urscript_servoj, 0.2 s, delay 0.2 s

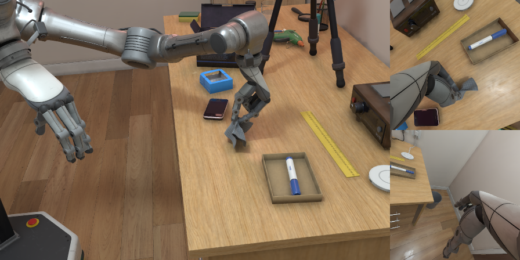R joints 108 37 -82 95 -105 79 -95, 595 53 247, 0 0 -100, 100 0 0, 104, tips 9 -10 133, 25 112 135, 7 113 135, -11 113 131. L joints 46 50 -14 70 52 -109 55, 666 506 83, -38 -43 -82, -54 -61 57, 0, tips 17 -43 133, 18 -59 133, 7 -48 68, -11 -46 60. Torso joints 606. Camera 1196 -265 656, -56 63 -54, 77 63 -6
servoj([1.8843, 0.6399, -1.4391, 1.6666, -1.8397, 1.3806, -1.6647]) # right
rq_move(0) # right
set_thumb([0.009, -0.010, 0.133]) # right
set_index([0.025, 0.112, 0.135]) # right
set_middle([0.007, 0.113, 0.135]) # right
set_ring([-0.011, 0.113, 0.131]) # right
servoj([0.8092, 0.8675, -0.2475, 1.2216, 0.9079, -1.9065, 0.9681]) # left
rq_move(255) # left
set_thumb([0.017, -0.043, 0.133]) # left
set_index([0.018, -0.059, 0.133]) # left
set_middle([0.007, -0.048, 0.068]) # left
set_ring([-0.011, -0.046, 0.060]) # left
set_torso([0.606])

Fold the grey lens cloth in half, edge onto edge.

servoj([0.8221, 0.8658, -0.2583, 1.1844, 0.9040, -1.8881, 0.9485]) # left
set_thumb([0.017, -0.052, 0.130]) # left
set_index([0.019, -0.051, 0.130]) # left
set_ring([-0.011, -0.045, 0.061]) # left
